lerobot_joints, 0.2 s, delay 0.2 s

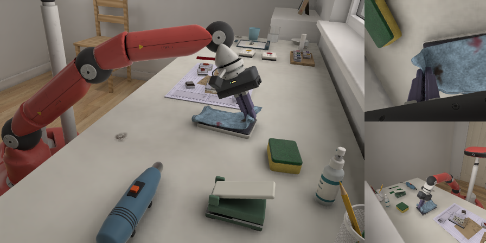R joints -53 42 7 38 -14 72 -70, 492 577 787, 38 30 -87, -69 -54 -49, 4. Torso joints 194. Camera 1025 84 1134, -78 42 -47, 45 89 3
{"j1.pos": -53.3, "j2.pos": 41.9, "j3.pos": 6.6, "j4.pos": 38.2, "j5.pos": -14.2, "j6.pos": 72.2, "j7.pos": -69.9, "grip.pos": 3, "t1.pos": 194.2}

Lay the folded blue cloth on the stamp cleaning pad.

{"j1.pos": -53.3, "j2.pos": 42.2, "j3.pos": 6.1, "j4.pos": 39.1, "j5.pos": -15.1, "j6.pos": 68.1, "j7.pos": -69.5, "grip.pos": 0, "t1.pos": 194.2}
